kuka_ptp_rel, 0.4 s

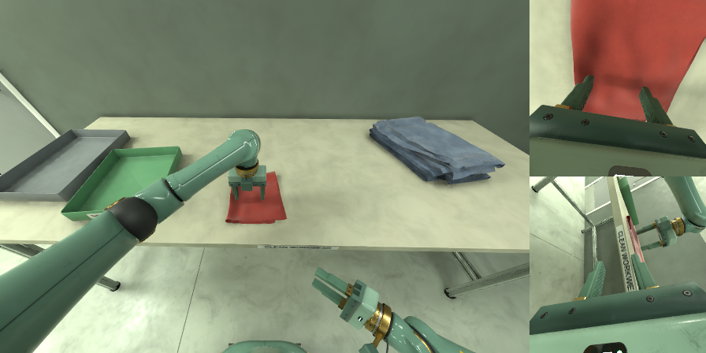R joints -11 60 -44 120 -141 -25 -84, 303 -142 792, 60 79 -13, 21 0 98, 44. L joints 68 9 -59 75 98 -129 -81, 546 51 834, 0 0 -100, 0 -100 0, 75. Torso joints 272. Base. Head 0 46. Camera 174 0 1308, 70 0 -72, 0 -100 0

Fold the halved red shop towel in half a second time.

L: PTP_REL {A1 -0.44, A2 0.10, A3 0.05, A4 -0.10, A5 -0.71, A6 0.55, A7 -0.61}
